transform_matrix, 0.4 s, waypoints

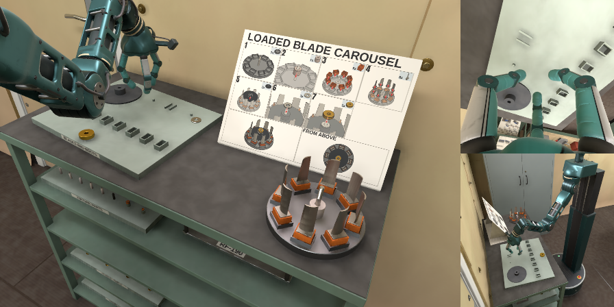R 613 87 102, -1 0 -100, -95 30 1, 46, tips 0 -31 152, 27 15 152, -27 16 152. Base. Camera -165 -396 523, 77 22 -59, 30 -95 4
matrix: -0.299 -0.954 -0.013 0.613 -0.954 0.299 -0.002 0.087 0.006 0.012 -1.000 0.102; gripper: 0.046; thumb: 0.000 -0.031 0.152; index: 0.027 0.015 0.152; middle: -0.027 0.016 0.152
base: 0.000 0.000 0.000

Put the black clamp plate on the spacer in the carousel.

matrix: -0.022 -1.000 0.003 0.672 -1.000 0.022 0.000 0.216 0.000 -0.003 -1.000 0.075; thumb: 0.000 -0.031 0.153; index: 0.027 0.016 0.152; middle: -0.028 0.016 0.152
